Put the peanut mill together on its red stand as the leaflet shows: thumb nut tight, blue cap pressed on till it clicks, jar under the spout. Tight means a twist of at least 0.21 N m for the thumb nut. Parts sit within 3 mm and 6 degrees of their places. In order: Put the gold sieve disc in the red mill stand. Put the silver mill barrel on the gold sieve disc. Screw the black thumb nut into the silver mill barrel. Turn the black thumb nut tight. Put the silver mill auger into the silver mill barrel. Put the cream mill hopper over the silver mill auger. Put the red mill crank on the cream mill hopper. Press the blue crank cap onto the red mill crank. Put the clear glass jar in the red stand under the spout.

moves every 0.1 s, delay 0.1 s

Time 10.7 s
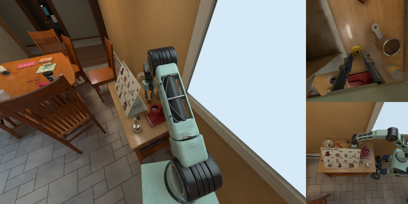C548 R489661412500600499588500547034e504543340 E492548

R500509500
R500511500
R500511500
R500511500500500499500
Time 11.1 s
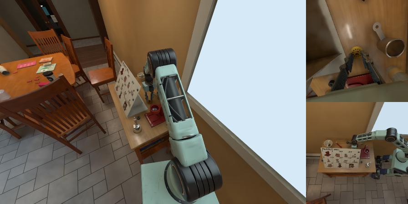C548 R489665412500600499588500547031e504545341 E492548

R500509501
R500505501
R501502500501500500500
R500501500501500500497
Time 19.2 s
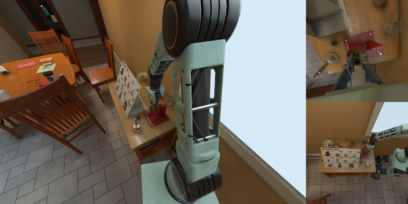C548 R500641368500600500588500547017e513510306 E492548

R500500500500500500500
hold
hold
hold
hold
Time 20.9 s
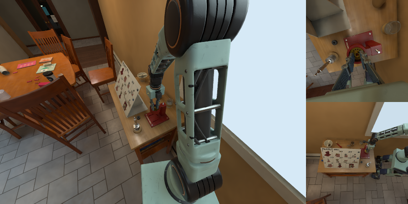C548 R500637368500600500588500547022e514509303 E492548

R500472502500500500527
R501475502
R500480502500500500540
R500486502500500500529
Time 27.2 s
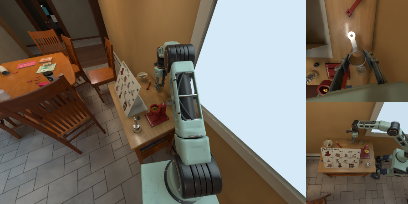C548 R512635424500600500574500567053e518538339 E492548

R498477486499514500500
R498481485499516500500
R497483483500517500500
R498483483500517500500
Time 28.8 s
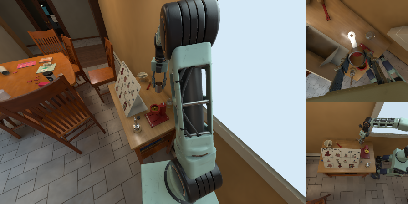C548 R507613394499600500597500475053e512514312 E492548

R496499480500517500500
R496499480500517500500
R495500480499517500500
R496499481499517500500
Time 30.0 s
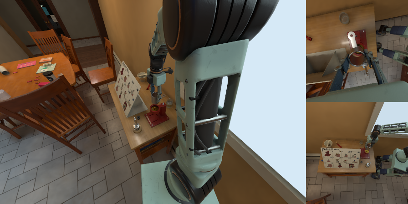C548 R500616369499600500552500415053e512505293 E492548

R499515497500503500500
R499511499
R499505500
hold
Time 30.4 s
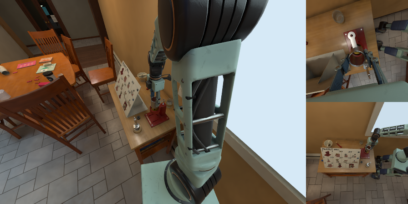C548 R500623367499600500546500411053e510506295 E492548

hold
hold
R501500500
R501501500
R501503500
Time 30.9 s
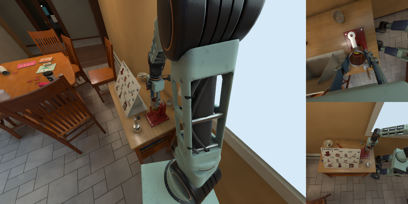C548 R500624367499600500547500412053e510506295 E492548

R500504500
R500504500
R500504500
R500505500
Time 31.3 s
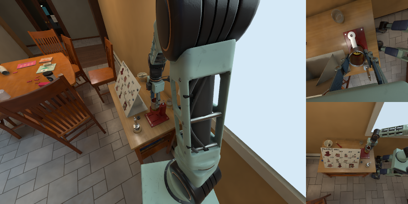C548 R500626367499600500547500412053e510506296 E492548

R500505500
R500505500
R500505500
R500505500
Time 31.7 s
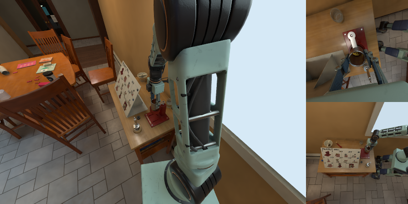C548 R500628367499600499547500412053e509507297 E492548

R500505500
R500505499
R501505500
R501505500
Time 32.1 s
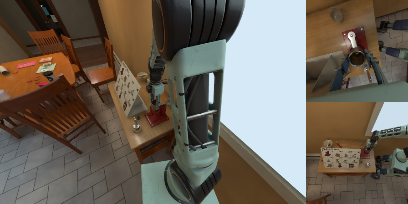C548 R500631367499600500547500412053e509508299 E492548

R500505500
R500505499
R500505500
R500504500
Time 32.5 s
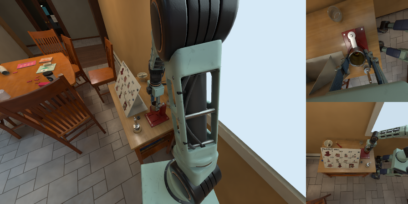C548 R500633367499600499547500412053e508508300 E492548

R500505500
R500500500
hold
hold
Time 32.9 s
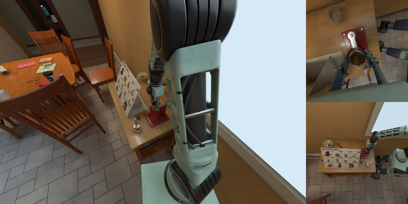C548 R500633367499600499547500412053e508508300 E492548

hold
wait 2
R500500500500500500515
R499500500500500500513
hold
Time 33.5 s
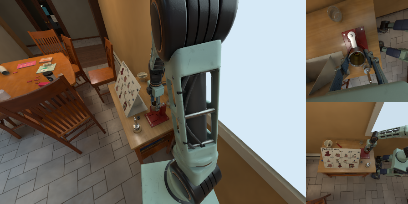C548 R500633367499600499547500412059e508508300 E492548

hold
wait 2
R500496500
R501490500
R501483500
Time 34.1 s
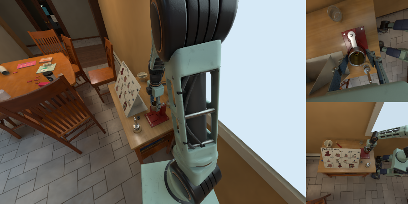C548 R500633367499600500547500412066e508508299 E492548

R500478499
R496474499
R491475498
R481484496
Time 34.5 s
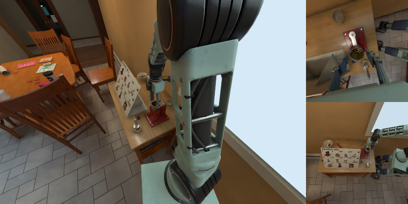C548 R499624367499600500547500412066e511506294 E492548

R471495494500500499496
R465500493
R464501492500500500495
R465503492
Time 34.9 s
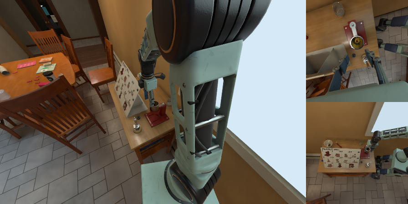C548 R488619365500600500546500411062e509505292 E492548

R466506494
R473514496500500501497
R482524497
R490531499
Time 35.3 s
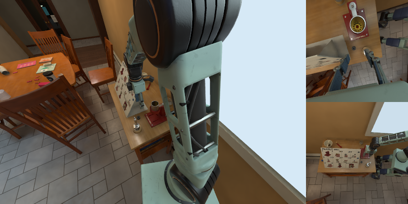C548 R474622362500600500546500411057e504507293 E492548

R493535500
R496536501500499500500
R497536501
R498537501
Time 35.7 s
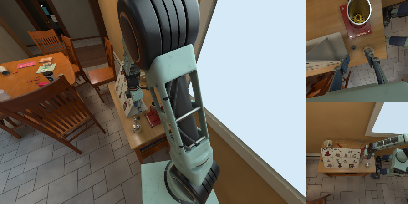C548 R471637362500600500547499412057e497512300 E492548

R499536501
R500531501
R500525501
R500517501
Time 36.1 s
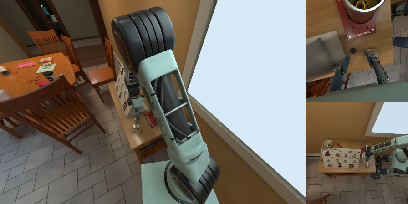C548 R470653362500600499547499412057e491518308 E492548

R499510500
R500505500
R500501500
hold
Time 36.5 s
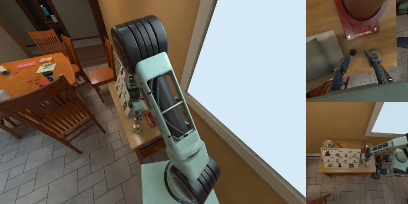C548 R470658363500600500547500412057e490520311 E492548

hold
R500502501
R499505502
R498508503500501500500
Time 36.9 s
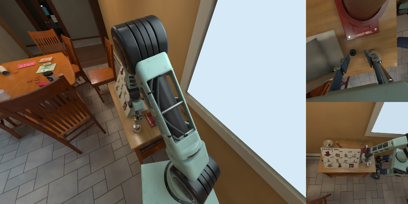C548 R470658363500600500547500412057e490520311 E492548

R498510503
R499513502
R499515502
R500515502
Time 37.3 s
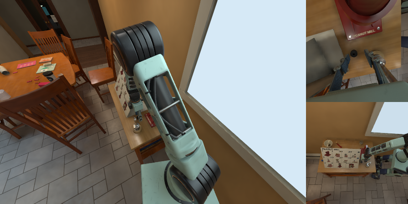C548 R469662364500600500546500411057e488523313 E492548

R500512501
R500508500
R499505500
hold
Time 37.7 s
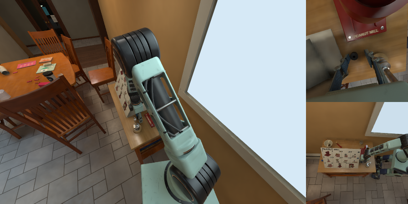C548 R469668364500600500546500411057e486527316 E492548

hold
hold
R500500500500500500492
hold
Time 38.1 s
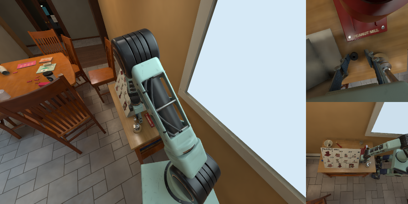C548 R469668364500600500546500411057e486527317 E492548

hold
hold
R500500500500500500492
hold
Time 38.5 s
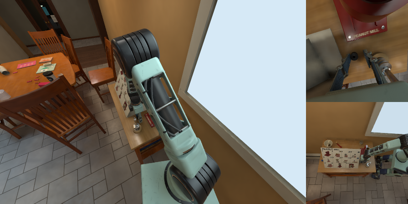C548 R469668364500600500546500411048e486527317 E492548

hold
hold
R500500500500500500494
hold
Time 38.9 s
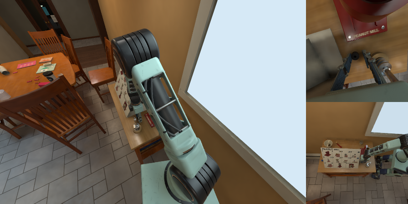C548 R469668364500600500546500411040e486527317 E492548

R500500500500500500495
hold
R500500500500500500490
hold
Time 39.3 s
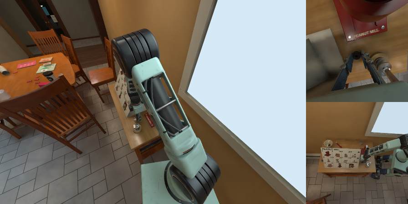C548 R469668364500600500546500411027e486527317 E492548

hold
hold
R500500500500500500492
hold
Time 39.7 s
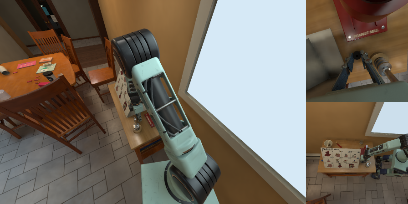C548 R469668364500600500546500411026e486527317 E492548

hold
R501495499500500500490
R501489498
R502481497
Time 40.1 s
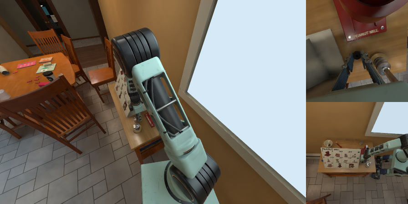C548 R469667364500600500546500411026e487526316 E492548

R502474496
R502466497499500500500
R503460499
R502458499
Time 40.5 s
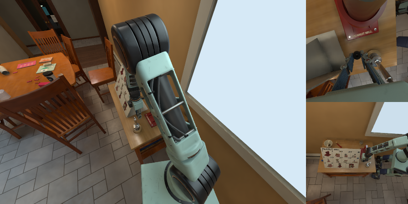C548 R470654363499600500546500411026e490520310 E492548

R501459499
R501459499
R501459498
R502461498500499500500
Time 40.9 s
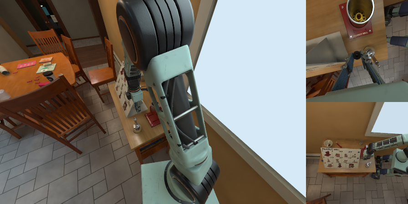C548 R471636362499600500547500411026e497512300 E492548

R503463499500498500500
R507472501499493500500
R511482502499489500500
R515490503500485500500
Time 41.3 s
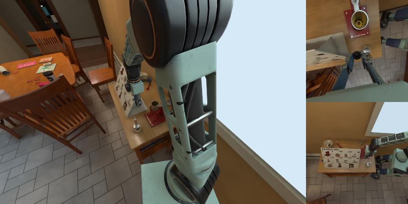C548 R474621362499600499555500416026e504507293 E492548

R517492503500483500500
R518494504500483500500
R517494504500483499500
R517494503500483499500
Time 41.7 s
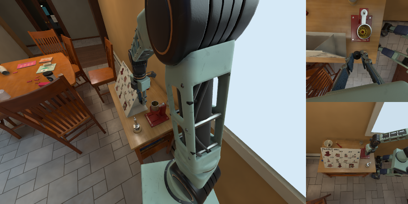C548 R481618364499600499575500433026e508505292 E492548

R517494502500483500500
R518495503500483500500
R517496504500483500500
R517498505500482500500
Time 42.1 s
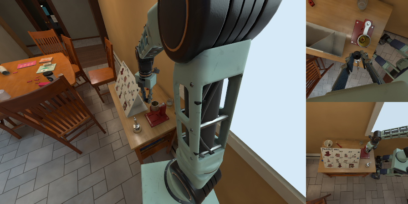C548 R489616365499600499589500455026e512505291 E492548

R516499506500482499500
R515500506500483499500
R515501506500483500500
R515501506500483500500
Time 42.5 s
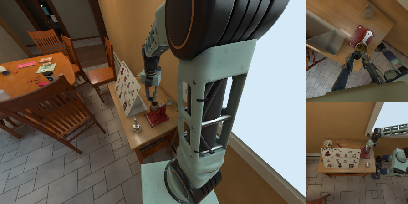C548 R496616368500600499598500481026e514505293 E492548

R515501506500483500500
R515501506500482500500
R515501506500483500500
R516500506501483500500
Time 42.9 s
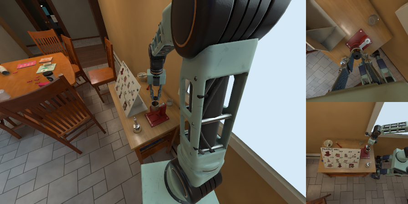C548 R503616370500600499600500507026e516505294 E492548

R516500506501483500500
R515500506500483500500
R515501507500483500500
R516504507500484499500
